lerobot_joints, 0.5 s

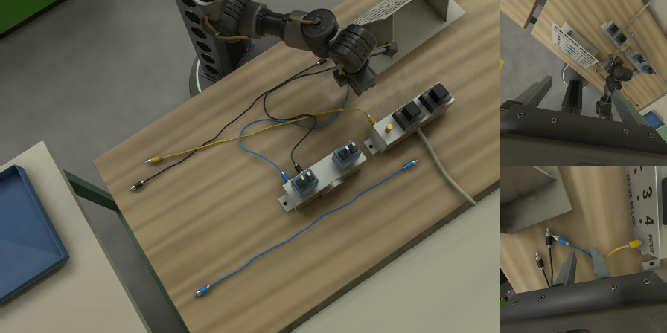R joints 4 -5 -7 104 17 -103 -68, 449 -184 65, 9 15 -98, 86 -52 0, 28. L joints 147 -3 -122 93 -49 55 -169, 457 1 571, 0 0 -100, 0 -100 0, 110. Torso joints 941. Base. Camera 535 -691 1111, -19 18 -96, 87 48 -8
{"right_j1.pos": 4.2, "right_j2.pos": -4.6, "right_j3.pos": -7.0, "right_j4.pos": 104.1, "right_j5.pos": 17.1, "right_j6.pos": -102.9, "right_j7.pos": -68.3, "right_grip.pos": 26, "left_j1.pos": 147.5, "left_j2.pos": -3.5, "left_j3.pos": -122.1, "left_j4.pos": 93.0, "left_j5.pos": -49.0, "left_j6.pos": 55.4, "left_j7.pos": -169.4, "left_grip.pos": 100, "t1.pos": 940.8, "forward.pos": 0.0, "left.pos": 0.0, "turn_left.pos": 0.0}

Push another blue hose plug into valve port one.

{"right_j1.pos": 3.8, "right_j2.pos": -7.4, "right_j3.pos": -4.2, "right_j4.pos": 103.0, "right_j5.pos": 10.5, "right_j6.pos": -104.4, "right_j7.pos": -83.3, "right_grip.pos": 26, "left_j1.pos": 147.5, "left_j2.pos": -3.5, "left_j3.pos": -122.1, "left_j4.pos": 93.0, "left_j5.pos": -49.0, "left_j6.pos": 55.4, "left_j7.pos": -169.4, "left_grip.pos": 100, "t1.pos": 940.8, "forward.pos": -0.1, "left.pos": 0.0, "turn_left.pos": 0.0}
